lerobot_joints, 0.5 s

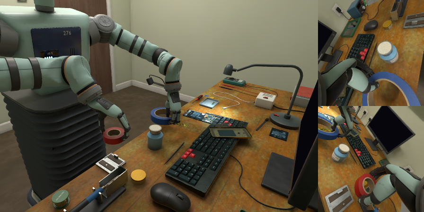R joints 79 56 -74 120 69 -80 92, 493 -88 133, 0 0 -100, 94 34 0, 55, tips 13 7 105, 18 75 105, 3 74 105. L joints 57 48 -45 99 88 -97 56, 521 171 76, -29 14 -95, -85 42 32, 13, tips 13 -27 104, 17 -53 105, 3 -53 104. Torso joints 206. Camera 873 -407 456, -52 74 -43, 81 59 4
{"right_j1.pos": 78.9, "right_j2.pos": 56.5, "right_j3.pos": -73.7, "right_j4.pos": 120.1, "right_j5.pos": 68.7, "right_j6.pos": -79.6, "right_j7.pos": 92.0, "right_grip.pos": 68, "right_thumb_x.pos": 12.5, "right_thumb_y.pos": 6.9, "right_thumb_z.pos": 104.6, "right_index_x.pos": 17.5, "right_index_y.pos": 74.8, "right_index_z.pos": 105.3, "right_middle_x.pos": 3.2, "right_middle_y.pos": 74.3, "right_middle_z.pos": 105.0, "left_j1.pos": 56.6, "left_j2.pos": 48.1, "left_j3.pos": -45.1, "left_j4.pos": 99.0, "left_j5.pos": 87.6, "left_j6.pos": -97.4, "left_j7.pos": 55.9, "left_grip.pos": 17, "left_thumb_x.pos": 12.8, "left_thumb_y.pos": -27.1, "left_thumb_z.pos": 103.9, "left_index_x.pos": 17.2, "left_index_y.pos": -53.2, "left_index_z.pos": 104.7, "left_middle_x.pos": 3.4, "left_middle_y.pos": -53.1, "left_middle_z.pos": 104.2, "t1.pos": 206.0}

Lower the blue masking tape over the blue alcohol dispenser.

{"right_j1.pos": 79.1, "right_j2.pos": 56.5, "right_j3.pos": -73.7, "right_j4.pos": 120.4, "right_j5.pos": 68.9, "right_j6.pos": -79.9, "right_j7.pos": 92.3, "right_grip.pos": 50, "right_thumb_x.pos": 13.2, "right_thumb_y.pos": 21.9, "right_thumb_z.pos": 103.4, "right_index_x.pos": 17.9, "right_index_y.pos": 64.0, "right_index_z.pos": 105.4, "right_middle_x.pos": 3.3, "right_middle_y.pos": 68.7, "right_middle_z.pos": 104.5, "left_j1.pos": 69.6, "left_j2.pos": 36.7, "left_j3.pos": -47.5, "left_j4.pos": 88.2, "left_j5.pos": 94.1, "left_j6.pos": -103.6, "left_j7.pos": 51.7, "left_grip.pos": 0, "left_thumb_x.pos": 14.4, "left_thumb_y.pos": -37.5, "left_thumb_z.pos": 100.8, "left_index_x.pos": 16.9, "left_index_y.pos": -45.0, "left_index_z.pos": 102.1, "left_middle_x.pos": 3.5, "left_middle_y.pos": -50.7, "left_middle_z.pos": 103.5, "t1.pos": 204.9}
